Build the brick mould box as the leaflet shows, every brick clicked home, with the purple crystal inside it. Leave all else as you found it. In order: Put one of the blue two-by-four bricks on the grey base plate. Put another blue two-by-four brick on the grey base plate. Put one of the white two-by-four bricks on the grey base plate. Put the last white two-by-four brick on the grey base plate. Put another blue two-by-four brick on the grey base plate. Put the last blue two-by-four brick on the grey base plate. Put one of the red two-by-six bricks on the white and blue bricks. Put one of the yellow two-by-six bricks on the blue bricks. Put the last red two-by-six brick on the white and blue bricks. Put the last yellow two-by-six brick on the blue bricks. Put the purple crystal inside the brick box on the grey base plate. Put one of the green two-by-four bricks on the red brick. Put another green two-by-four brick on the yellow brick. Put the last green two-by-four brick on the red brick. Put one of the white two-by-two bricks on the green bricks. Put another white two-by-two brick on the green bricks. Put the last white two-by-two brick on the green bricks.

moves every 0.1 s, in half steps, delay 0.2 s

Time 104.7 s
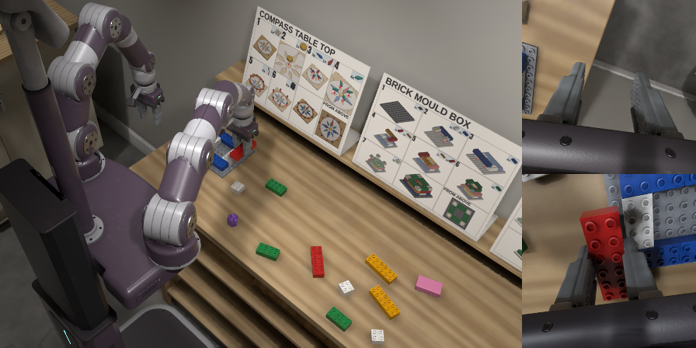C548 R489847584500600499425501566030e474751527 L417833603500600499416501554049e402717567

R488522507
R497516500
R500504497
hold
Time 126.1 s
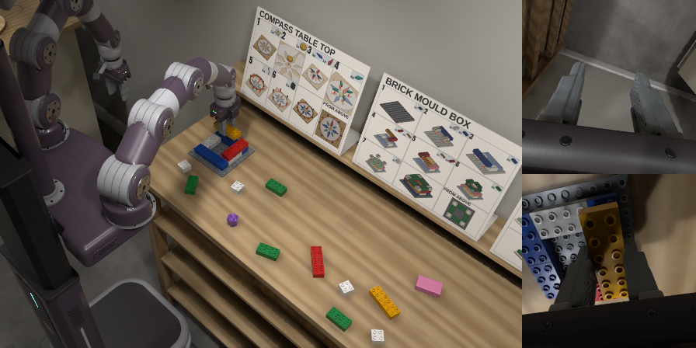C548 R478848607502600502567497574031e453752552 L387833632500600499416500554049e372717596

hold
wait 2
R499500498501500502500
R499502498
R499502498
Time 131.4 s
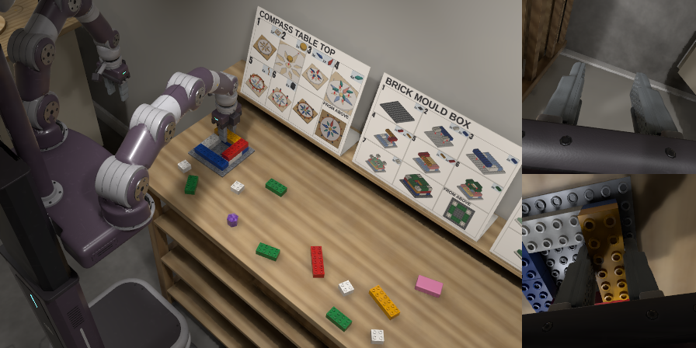C548 R478856607500600502567498575031e454761554 L386832631500600500416500554049e372718596

hold
R500534497
hold
R500532497
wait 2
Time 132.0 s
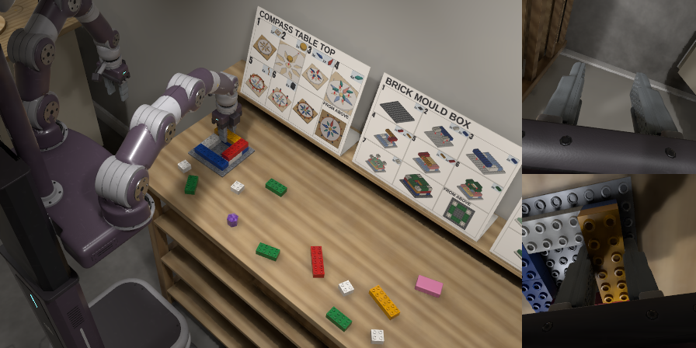C548 R478856607500600501567499575031e454762554 L386832631500600500416500554049e372718596

R502504499
R500506497
hold
hold
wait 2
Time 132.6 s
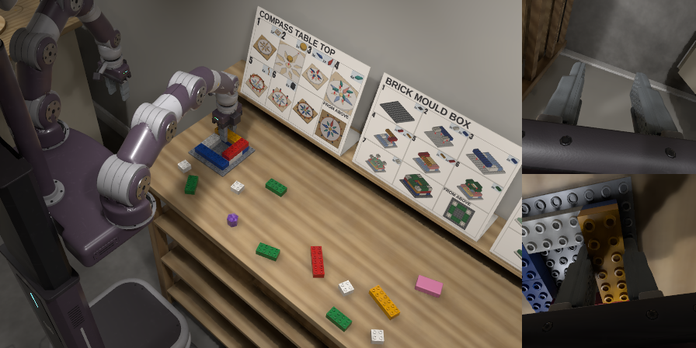C548 R478856607500600501567499575031e454760554 L387833632500600499416500554049e372718596

R500498497500500500500
hold
hold
hold
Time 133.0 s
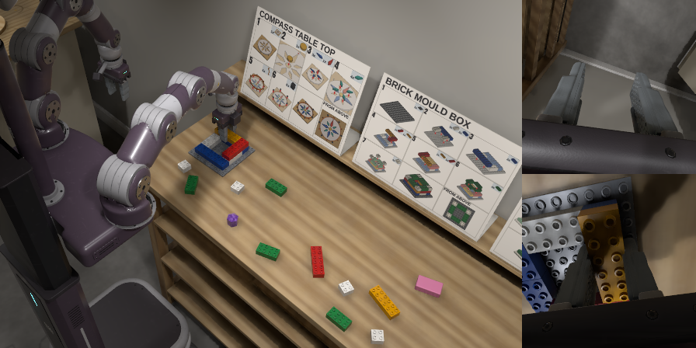C548 R478856607500600501567499575031e454760554 L387833632500600499416500554049e372717596

R500498497500500500517
hold
hold
hold
hold
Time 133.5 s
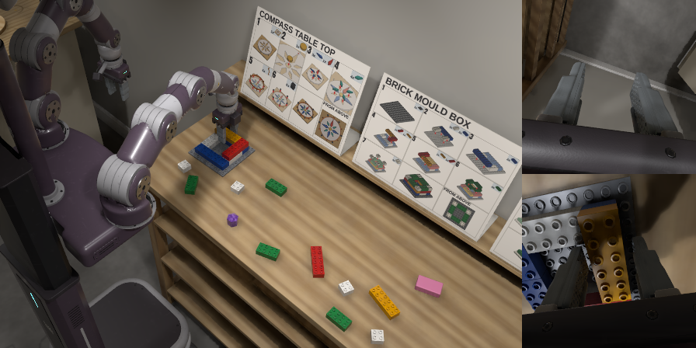C548 R479856607500600501567499575048e454760554 L387833632500600499416500554049e372717596

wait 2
R498492497
R498482494
R498466494
R500450493
R507444482
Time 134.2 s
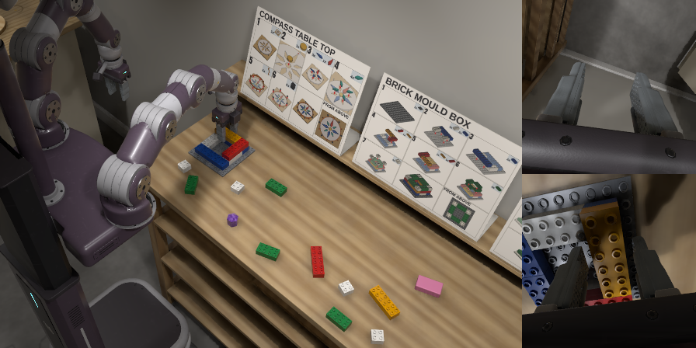C548 R478854607500600501567499575048e454759554 L387833632500600499416500554049e372717596

R516446468
R524464452498492501500
R530486437498478501500
R532498430500468500500
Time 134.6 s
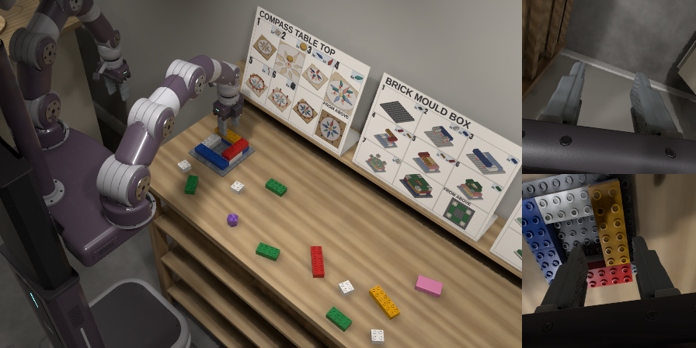C548 R481843603500600502566499575048e454748551 L387833632500600499416500554049e372717596

R532498430500464500500
R534498432500462500500
R535500433500462500500
R536500432497462500500
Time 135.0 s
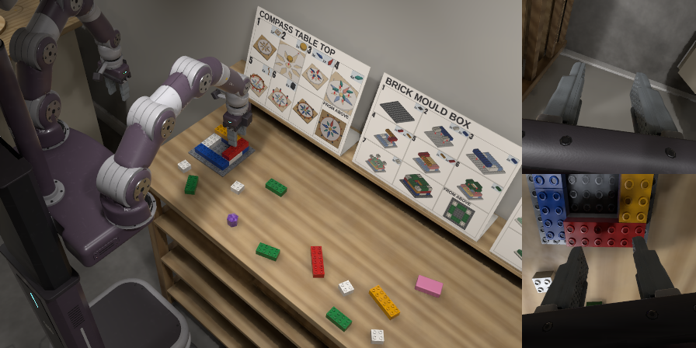C548 R488842589499600502547499589048e459740544 L387833632500600499416500554049e372717596

R536498432497464500500
R533498435500464500500
R529498433500462500500
R531498431499462498500
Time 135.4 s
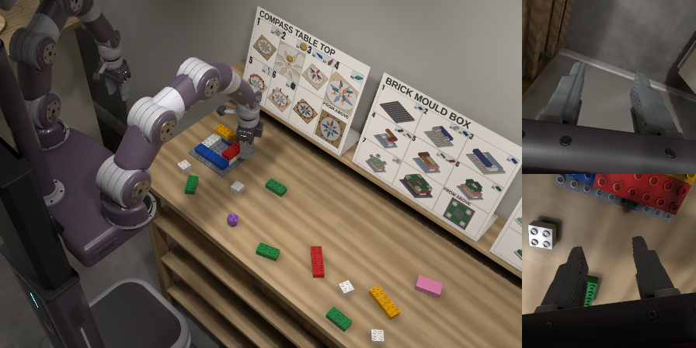C548 R496842575499600501520499598048e464736537 L387833632500600499416500554049e372717596

R534498429499462498500
R535500431499462498500
R536498432499462498500
R535498433498462501500
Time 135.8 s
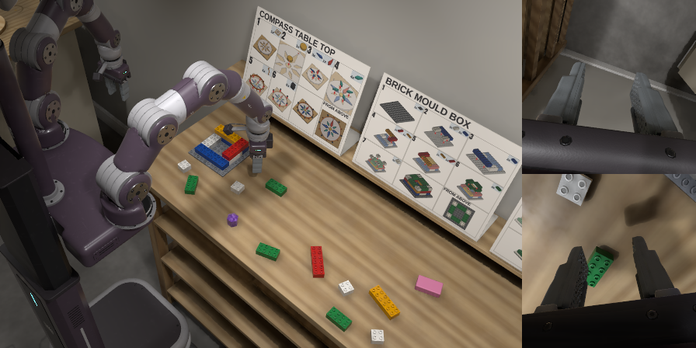C548 R504842559499600502488498599048e470733527 L387833632500600499416500554049e372717596

R536498435498462501500
R535498433499462498500
R534498432499462498500
R534500432499462498500
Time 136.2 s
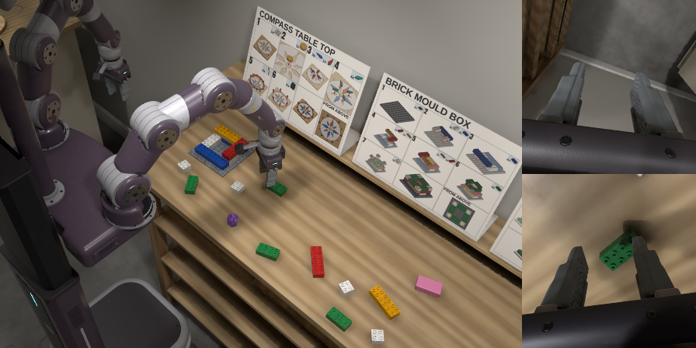C548 R512842545499600501460499592048e475732519 L387833632500600499416500554049e372717596

R532500430499464498500
R531500431500464500500
R532498433500462500500
R533498435499462498500
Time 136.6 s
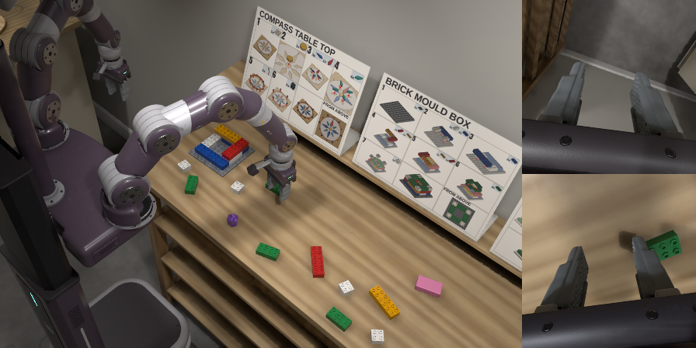C548 R519842532499600501439499580048e478732513 L387833632500600499416500554049e372717596

R535498433499462498500
R534498432499462498500
R534498432499462498500
R532498433499462498500
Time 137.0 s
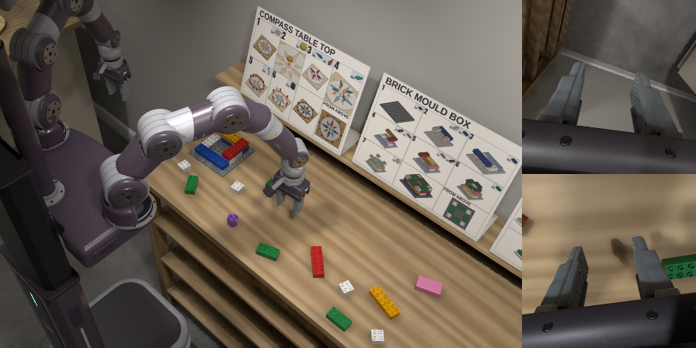C548 R527842518499600501419498559048e483733505 L387833632500600499416500554049e372717596

R532500433499462498500
R530498434499462498500
R530498434499462498500
R533496435499462498500
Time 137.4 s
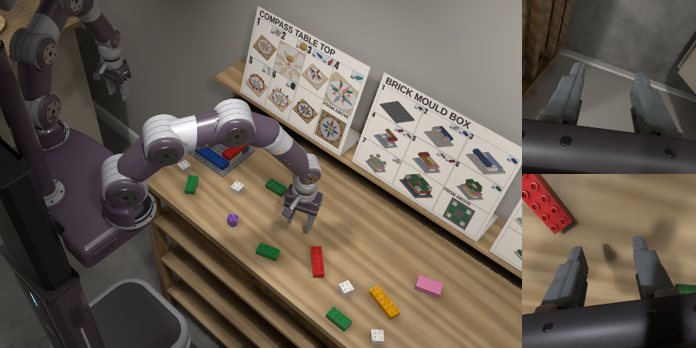C548 R534842504499600501406499534048e487735496 L387833632500600499416500554049e372717596

R534498436499464498500
R534510442499470498500
R527524449500480500500
R515536466500490500500
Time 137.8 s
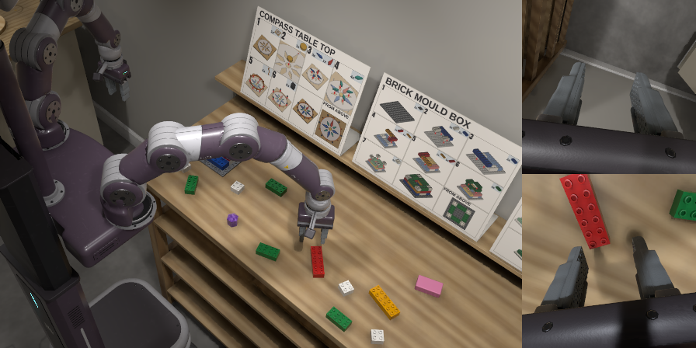C548 R542842491499600500400499507048e490738488 L387833632500600500416500554049e372717596

R503542485
R498538497
R497528500
R498516501
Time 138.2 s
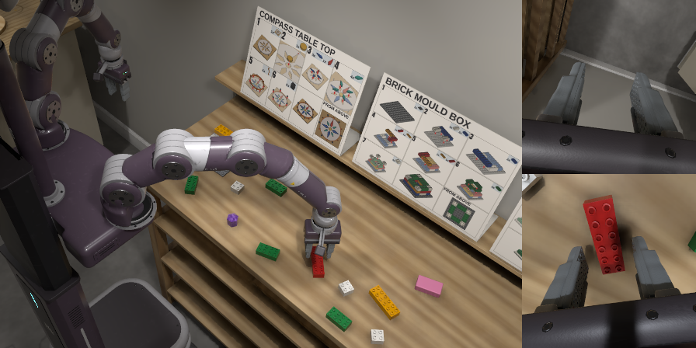C548 R545851484498600500400498500048e494746484 L387833632500600500416500554049e372717596

hold
hold
hold
hold
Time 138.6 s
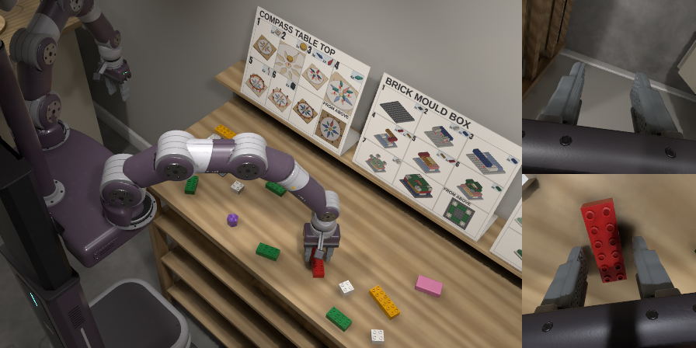C548 R545854485499600500400499500048e495749484 L387833632500600500416500554049e372717596

hold
R496498501
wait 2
R498496501
hold
R498498501
R500504500
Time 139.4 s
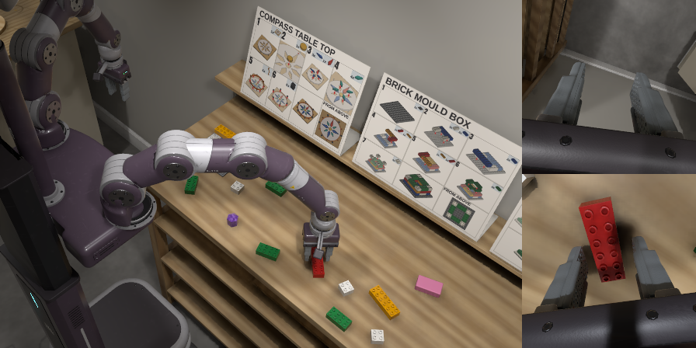C548 R545854485499600500400499500048e495749484 L387833632500600500416500554049e372717596

R502512503500498497500
R504520505
R504526505
R502524503500498500500
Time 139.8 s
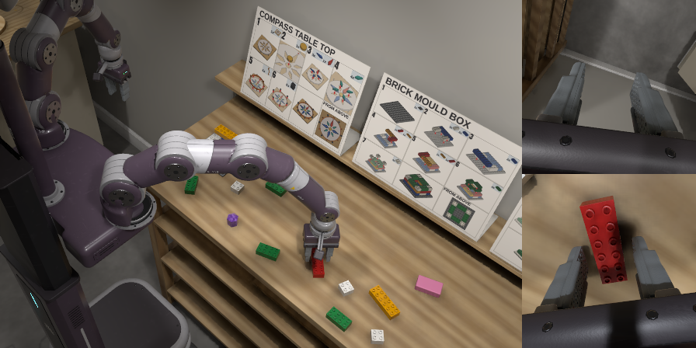C548 R545856485500600500400500500048e495750484 L387833632500600500416500554049e372717596

R500518500
R499508498
hold
hold
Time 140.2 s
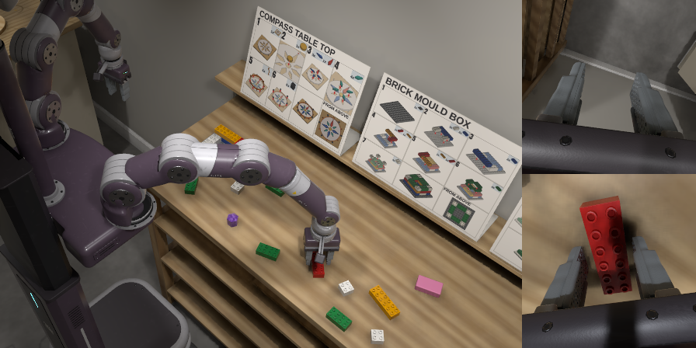C548 R546861486500600500400500499048e496755485 L387833632500600500416500554049e372717596

hold
R497498500499500498460
R497498500499500498460
R497498500500500500461
hold
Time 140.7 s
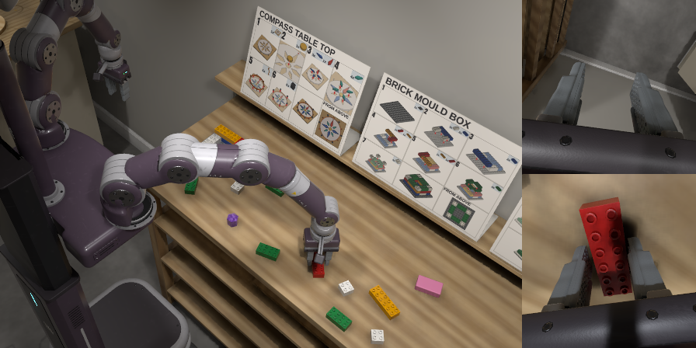C548 R546861486500600500400500499030e496755485 L387833632500600500416500554049e372717596

hold
hold
R498482501
R498462501
R495442504
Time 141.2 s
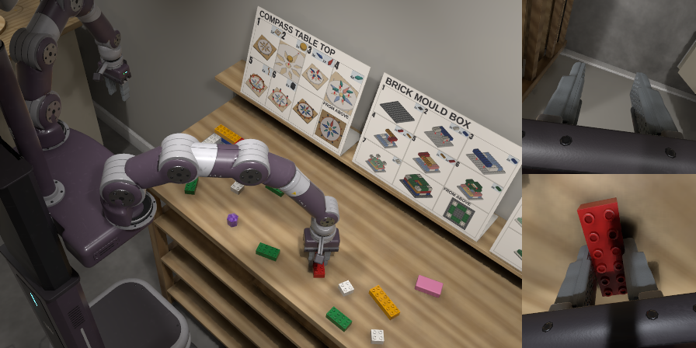C548 R546861486500600500400500499030e496755485 L387833632500600500416500554049e372717596

R488434511
R471446537500508500500
R452466562500516500500
R443482574501518502500
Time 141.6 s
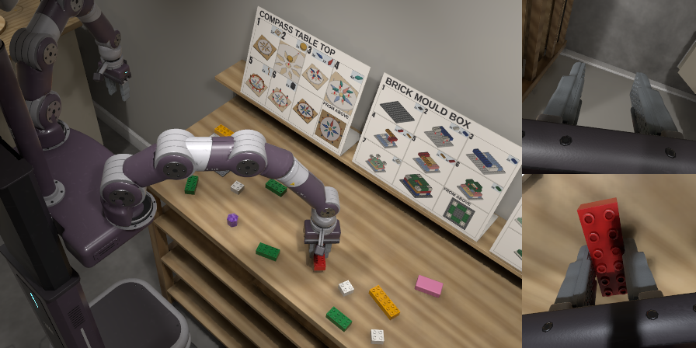C548 R545851487501600500400501499030e494746486 L387833632500600500416500554049e372717596

R440490573501518502500
R440494576501520502500
R441492578501520502500
R440494576501520502500
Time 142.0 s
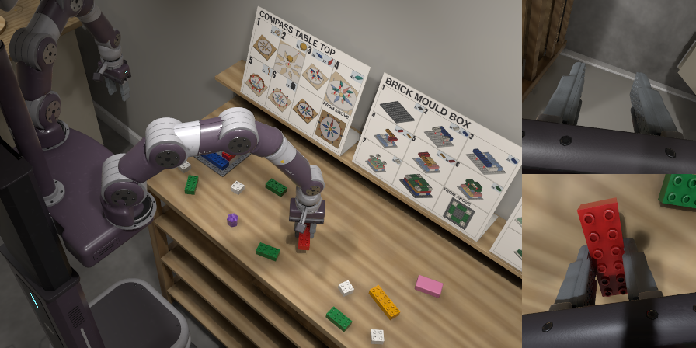C548 R534846501501600500401501511030e488737494 L387833632500600499416500554049e372717596

R440494576501520502500
R438494577501518502500
R438494577501518502500
R439494579503520500500
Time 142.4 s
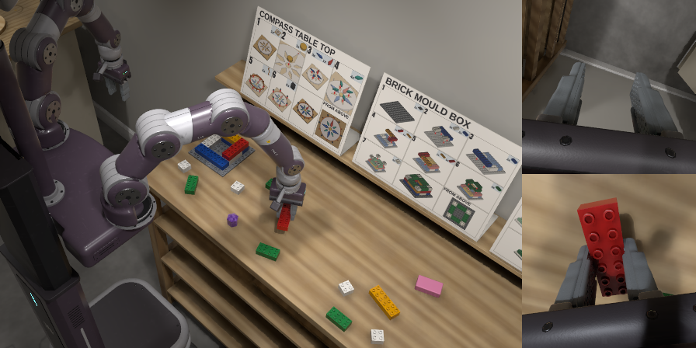C548 R522845517501600500403501526030e482732504 L387833632500600500416500554049e372717596

R442494579503520500500
R441494578501520502500
R440496576501520502500
R443498576501518502500
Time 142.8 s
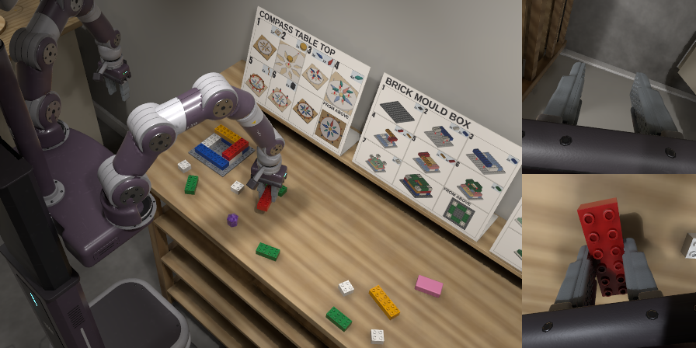C548 R509844534501600500408501539030e474729514 L387833632500600500416500554049e372717596

R444500578501518502500
R445500580501520502500
R445498580503520500500
R445498580503520500500
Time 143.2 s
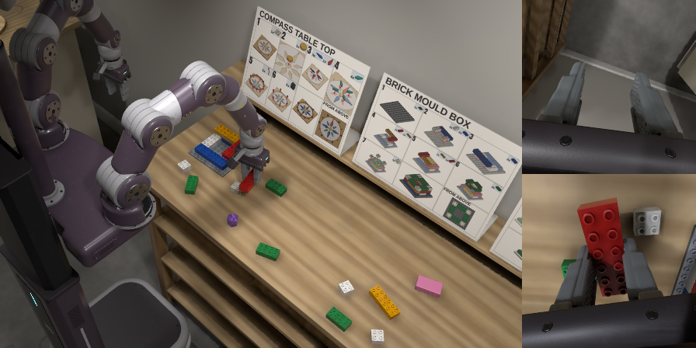C548 R497843550501600499415501552030e467729524 L387833632500600500416500554049e372717596

R445498580500518500500
R445498580500512500500
R444498578503506500500
R443498576
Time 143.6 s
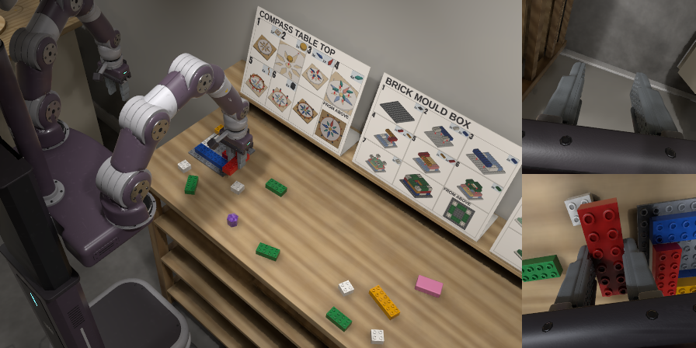C548 R485843567501600499423501564030e459731534 L387833632500600500416500554049e372717596

R443500576501502502500
R444500578
R445500577
R451502565
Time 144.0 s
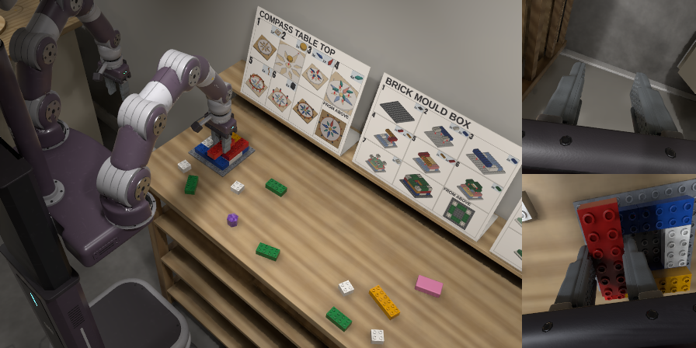C548 R473843584501600499425501566030e451734542 L387833632500600500416500554049e372717596

R460508550
R477518530
R491524512
R498518501
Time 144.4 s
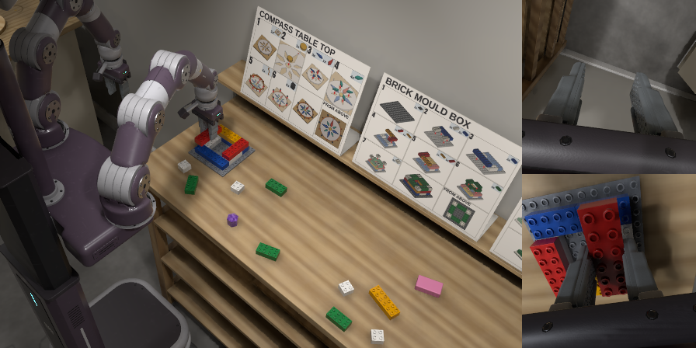C548 R463844598501600499425501566030e445740550 L387833632500600499416500554049e372717596

hold
hold
hold
hold
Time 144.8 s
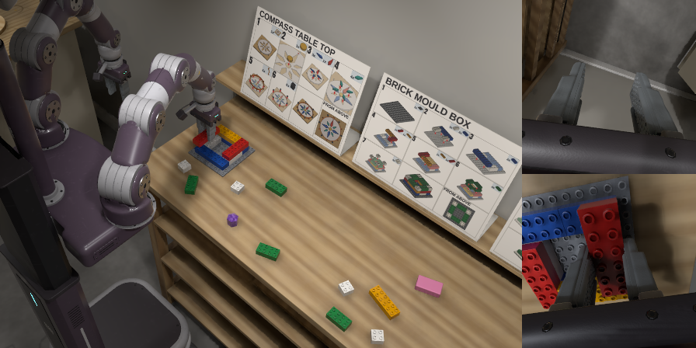C548 R461848600500600500425500566030e444743551 L387833632500600499416500554049e372717596

hold
R504500495
hold
R501498494
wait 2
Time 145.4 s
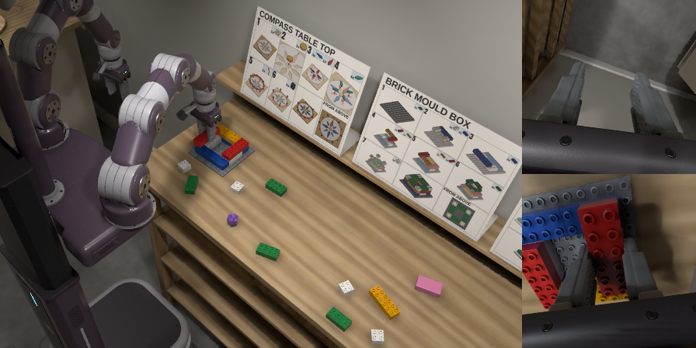C548 R462848600500600500425500566030e445744551 L387833632500600499416500554049e372717596

hold
R501500502
R501500504
R501502504
R501504504
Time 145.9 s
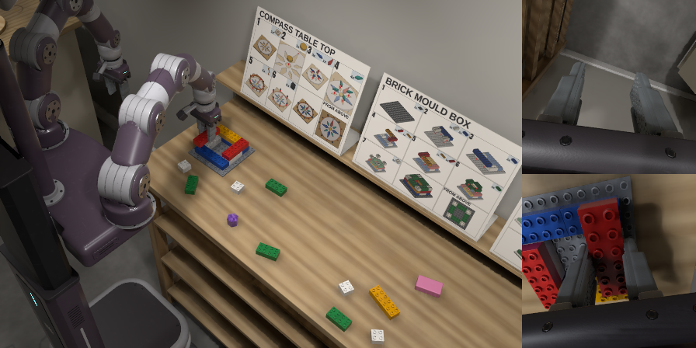C548 R462848600500600500425500566030e445744551 L387833632500600499416500554049e372717596

R500506500
R500508497
R500510497
R499510498
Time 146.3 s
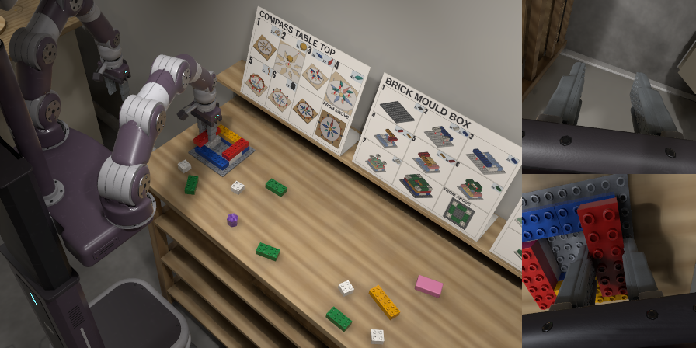C548 R462849601500600500425500566030e445745552 L387833632500600499416500554049e372717596

R499508498
R500508497
R502510499
R502508499
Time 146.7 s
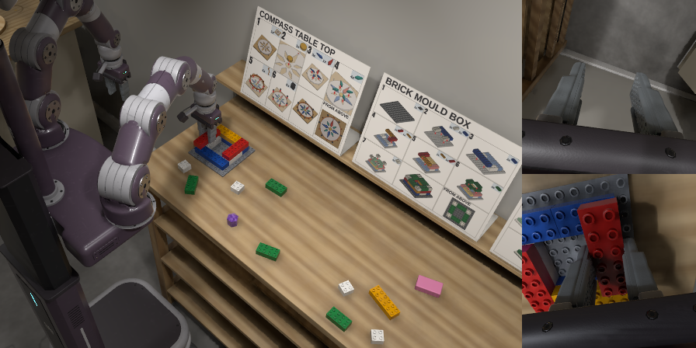C548 R462852601500600500425500566030e445747552 L387833632500600499416500554049e372717596

hold
hold
hold
hold
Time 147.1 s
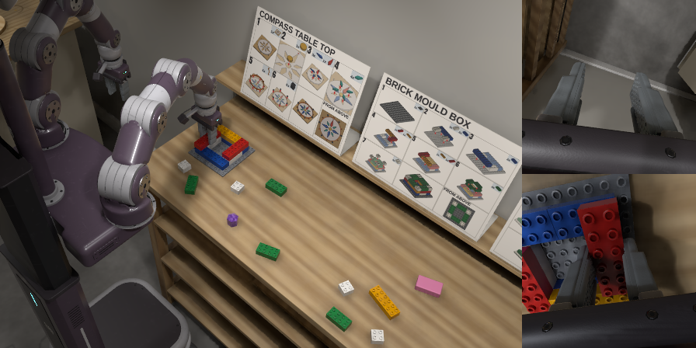C548 R462853601500600500425500566030e445749553 L387833632500600499416500554049e372717596

R502498496
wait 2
R499500496
R499502496
R500502497
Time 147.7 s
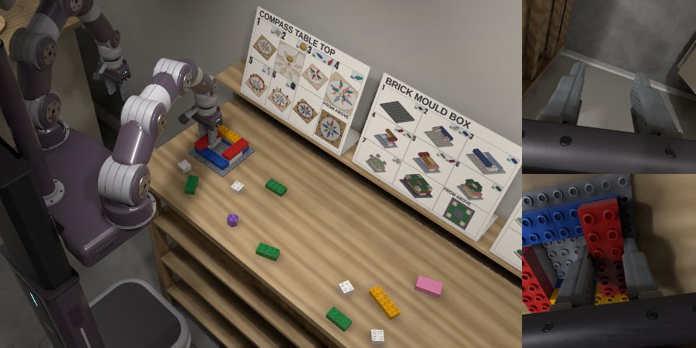C548 R462854601500600500425500566030e445749553 L387833632500600499416500554049e372717596

hold
hold
R502504499
R502510499
R500516497
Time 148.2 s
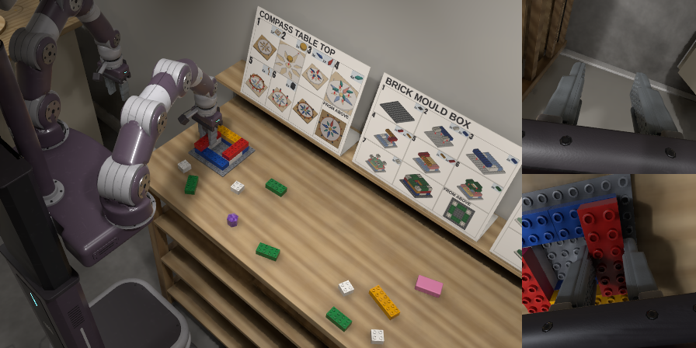C548 R462854601500600500425500566030e445749553 L387833632500600499416500554049e372717596

R500520497
R500522497
R500524497
R500526497
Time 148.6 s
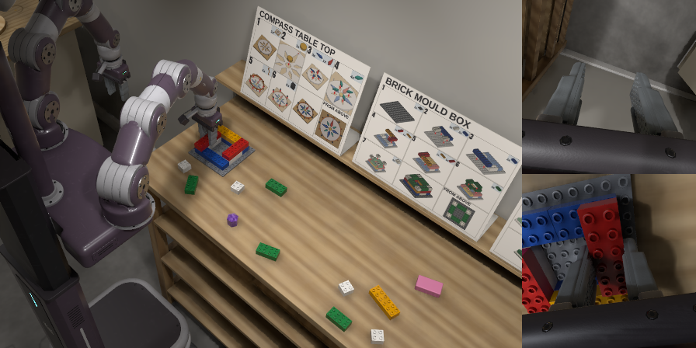C548 R462854601500600500425500566030e446750553 L387833632500600500416500554049e372718596

hold
R500522497
R500524497
hold
R500526497
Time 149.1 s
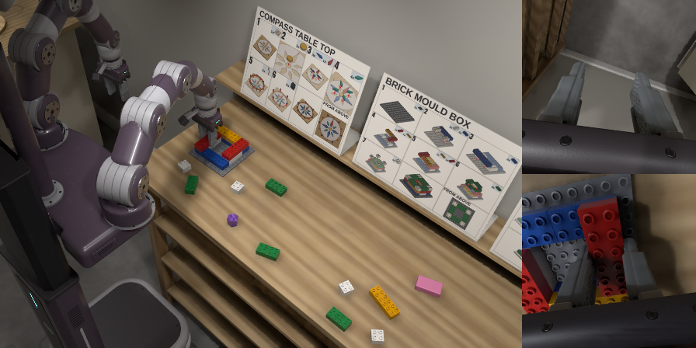C548 R462855601500600500425500566030e446750553 L387833632500600500416500554049e372718596

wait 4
R502500499
hold
R500500497
hold
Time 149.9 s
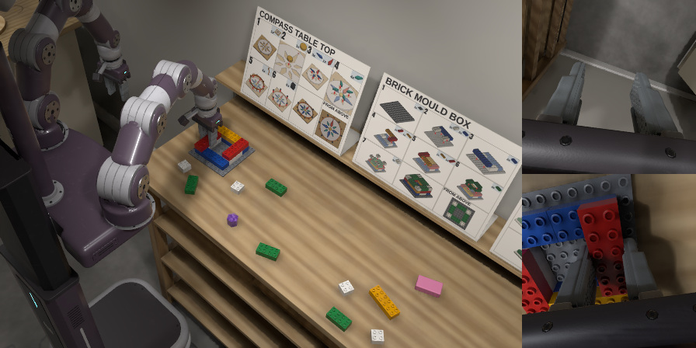C548 R463855601500600500425500566030e446750553 L387833632500600499416500554049e372718596

hold
hold
hold
R500500497500500500518
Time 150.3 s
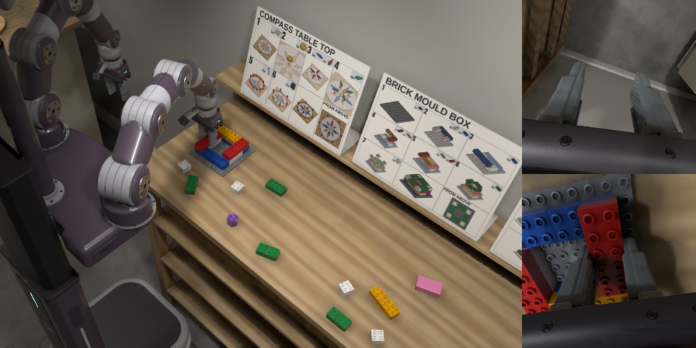C548 R463855601500600500425500566030e445750553 L387833632500600499416500554049e372717596

hold
hold
R499498498
hold
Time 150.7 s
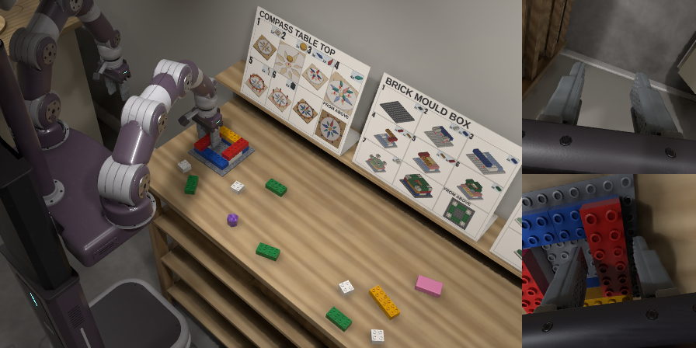C548 R463855601500600500425500566048e446750553 L387833632500600499416500554049e372717596

hold
hold
R500488497
R499472496
R501450494
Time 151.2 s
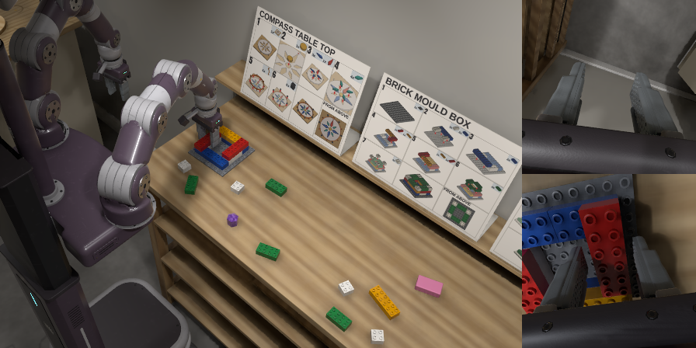C548 R462855601500600500425500566048e445750553 L387833632500600499416500554049e372717596

R510432493
R528440474500504500500
R551464451498508501500
R564484436498518501500
